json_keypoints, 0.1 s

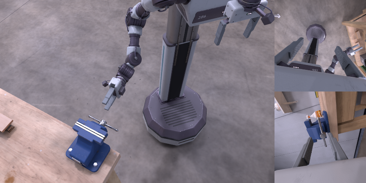R 234 -539 932, 76 -65 -2, -1 2 -100, 47. L 307 -38 1281, 0 0 -100, 0 -100 0, 104. Camera 757 -499 1803, -54 12 -84, 28 96 -4
{"right": {"points": [143.0, -460.7, 934.6, 234.0, -539.9, 966.2, 233.4, -538.6, 898.8]}, "left": {"points": [307.2, -38.5, 1401.3, 307.1, -100.3, 1281.1, 306.9, 23.7, 1281.4]}}

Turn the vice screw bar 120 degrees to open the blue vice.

{"right": {"points": [138.6, -464.6, 931.8, 224.7, -548.2, 965.8, 225.0, -548.1, 898.4]}, "left": {"points": [307.0, -38.5, 1401.3, 307.0, -100.4, 1281.2, 306.9, 23.6, 1281.3]}}
